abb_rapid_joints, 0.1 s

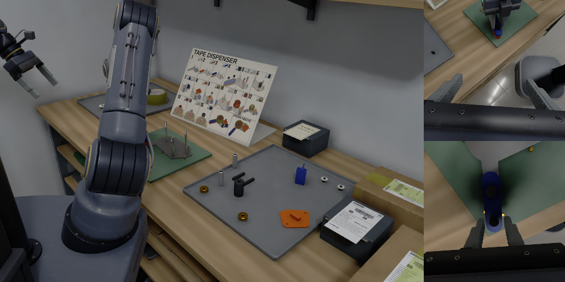R joints -17 48 -1 84 -22 56 102, 524 -78 71, 0 0 -100, -95 -31 0, 34. L joints 17 34 22 73 3 76 -91, 538 173 225, -2 -57 -82, -100 4 0, 110. Torso joints 480. Base. Camera -522 -411 607, 88 3 -47, 3 -100 0
T_ROB_R: MoveAbsJ [-17.4,47.6,-1.4,84.5,-21.9,55.7,101.8], vmax, fine, tool0;
T_ROB_R: g_MoveTo 33.7;
T_ROB_L: MoveAbsJ [17.4,33.7,22.3,73.4,2.9,75.6,-91.1], vmax, fine, tool0;
T_ROB_L: g_MoveTo 110.0;
Set_torso [479.8];
Set_base [0.0,0.0,0.0];

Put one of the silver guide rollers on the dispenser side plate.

T_ROB_R: MoveAbsJ [-17.4,44.5,-0.9,84.0,-21.4,59.4,99.5], vmax, fine, tool0;
